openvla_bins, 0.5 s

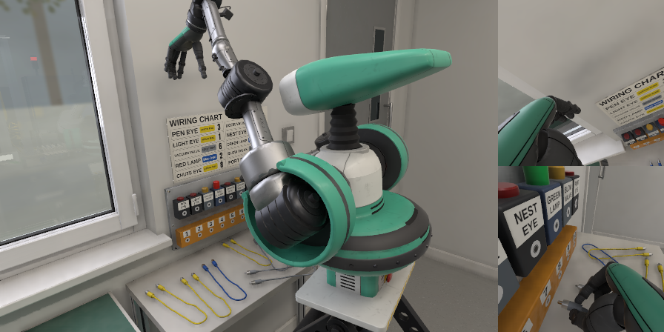R 47 211 1339, -27 73 63, 79 -20 57, 1, tips 16 36 124, 16 59 125, 6 45 63, -10 43 56, -22 41 51. L -179 -277 943, 2 96 29, 79 16 -59, 96, tips 15 12 123, 21 -106 124, 4 -106 125, -13 -107 122, -28 -104 102. Base. Camera 666, -5 -96 -27

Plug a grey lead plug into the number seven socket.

124 127 132 126 122 123 0 128 128 128 128 128 128 128 128 128 128 128 128 128 128 128 128 128 128 128 128 128 255 128 128 128 128 128 128 128 128 128 128 128 128 128 128 128 128 128 128
